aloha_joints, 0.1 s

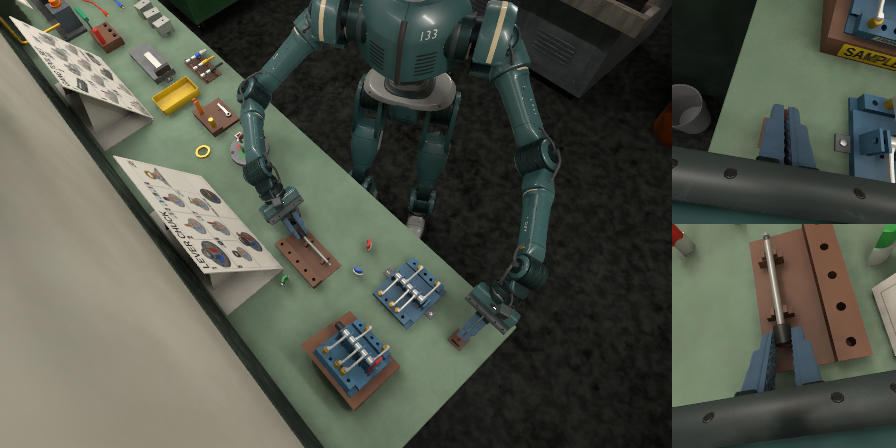R joints 47 39 -46 85 -102 63 -34, 578 -155 28, 33 58 -75, 87 -50 0, 17. L joints 61 34 -43 45 -98 51 -40, 727 329 65, 66 -38 -64, -50 -87 0, 3. Torso joints 435. Base. Camera 977 170 1062, -39 -20 -90, -32 94 -7
[1.073, 0.596, -0.743, 0.783, -1.707, 0.890, -0.700, 0.03, 0.824, 0.675, -0.807, 1.475, -1.779, 1.093, -0.587, 0.15, 0.435, 0.000, 0.000, 0.000]

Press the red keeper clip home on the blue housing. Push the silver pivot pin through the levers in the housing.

[1.106, 0.622, -0.754, 0.833, -1.726, 0.924, -0.640, 0.00, 0.863, 0.681, -0.804, 1.520, -1.782, 1.132, -0.528, 0.00, 0.435, 0.000, 0.000, 0.000]
